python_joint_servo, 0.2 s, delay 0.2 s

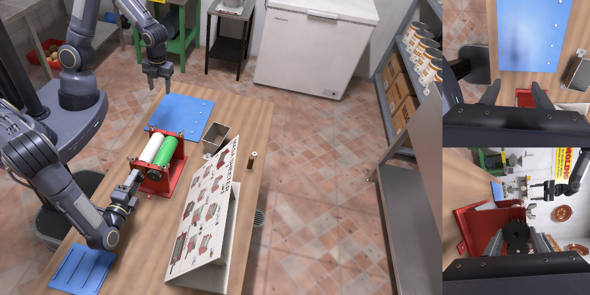R joints 19 63 -14 84 63 97 -65, 471 -154 115, -4 100 0, 1 0 100, 49. L joints 1 15 9 111 -26 60 -69, 400 217 215, 0 0 -100, 100 0 0, 60. Torso joints 544. Base. Camera 847 -660 933, -13 67 -73, 96 27 8
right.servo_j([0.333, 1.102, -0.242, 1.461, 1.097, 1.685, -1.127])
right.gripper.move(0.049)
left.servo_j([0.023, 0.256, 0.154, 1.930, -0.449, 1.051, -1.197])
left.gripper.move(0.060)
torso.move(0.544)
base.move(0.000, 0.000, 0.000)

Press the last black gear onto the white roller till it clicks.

right.servo_j([0.326, 1.101, -0.237, 1.471, 1.101, 1.674, -1.130])
right.gripper.move(0.038)
